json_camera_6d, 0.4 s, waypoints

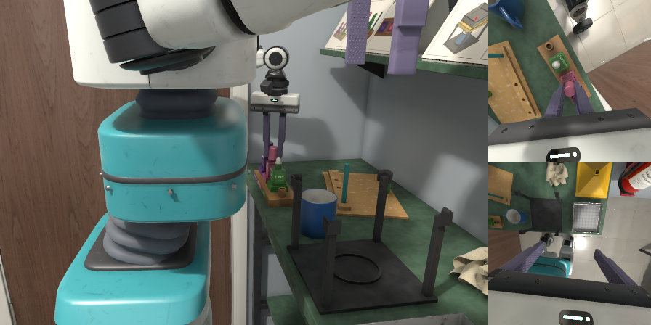R 149 -119 443, 0 95 32, 6 32 -95, 128. L 83 -28 1099, -1 95 31, -98 -8 21, 26. Base. Camera 427, 1 -95 -32
{"right": {"position": [0.149, -0.119, 0.443], "rotation": [0.998, -0.014, 0.058, 0.060, 0.317, -0.947], "gripper": 0.128}, "left": {"position": [0.083, -0.028, 1.099], "rotation": [-0.220, 0.305, -0.927, -0.975, -0.079, 0.205], "gripper": 0.026}, "base": [0.000, 0.000, 0.000]}

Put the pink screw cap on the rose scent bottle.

{"right": {"position": [0.149, -0.119, 0.443], "rotation": [0.998, -0.014, 0.058, 0.060, 0.316, -0.947], "gripper": 0.128}, "left": {"position": [0.084, -0.026, 1.100], "rotation": [-0.630, 0.242, -0.738, -0.777, -0.199, 0.597], "gripper": 0.018}, "base": [0.000, 0.000, 0.000]}
